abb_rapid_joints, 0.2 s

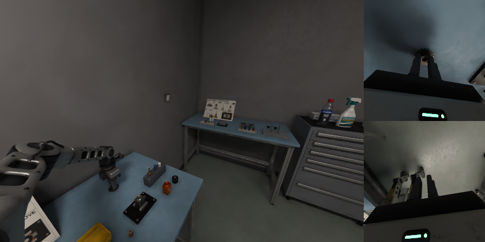R joints 92 78 -89 129 93 -93 51, 327 -298 212, 0 0 -100, 0 -100 0, 14. L joints 75 72 -112 52 110 -59 -26, 376 620 18, 0 0 -100, -2 -100 0, 19. Torso joints 469. Base. Camera 121 46 565, 82 47 -33, 49 -87 0
T_ROB_R: MoveAbsJ [92.4,78.0,-88.6,128.9,92.8,-92.7,51.3], vmax, fine, tool0;
T_ROB_R: g_MoveTo 14.2;
T_ROB_L: MoveAbsJ [75.4,71.8,-112.0,52.2,110.0,-59.4,-25.6], vmax, fine, tool0;
T_ROB_L: g_MoveTo 18.5;
Set_torso [469.3];
Set_base [0.0,0.0,0.0];

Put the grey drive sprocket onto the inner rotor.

T_ROB_R: MoveAbsJ [92.4,78.1,-88.6,129.0,92.8,-92.7,51.2], vmax, fine, tool0;
T_ROB_L: MoveAbsJ [78.9,74.3,-111.3,55.6,106.7,-62.3,-23.7], vmax, fine, tool0;
T_ROB_L: g_MoveTo 0.3;
Set_base [-0.1,0.0,0.0];
